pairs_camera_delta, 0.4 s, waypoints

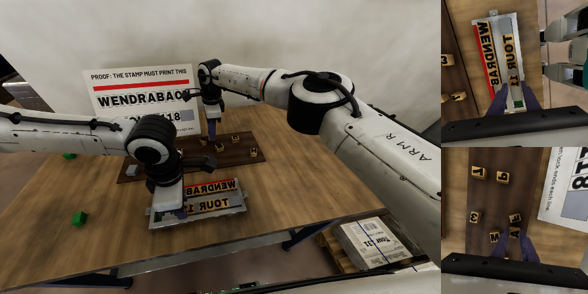R -38 -53 630, -4 65 76, -19 -75 63, 29. L -107 169 415, -1 70 72, 18 71 -68, 37. Base. Camera 466, 0 -70 -72

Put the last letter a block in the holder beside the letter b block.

R: position x=+6 y=+6 z=-39 rotation rx=-0.3 ry=-17.3 rz=-20.6 grip=-6 | L: position x=-36 y=-50 z=+15 rotation rx=+0.5 ry=-11.9 rz=-12.4 | base forward=+0 left=+0 turn_left=+0.0
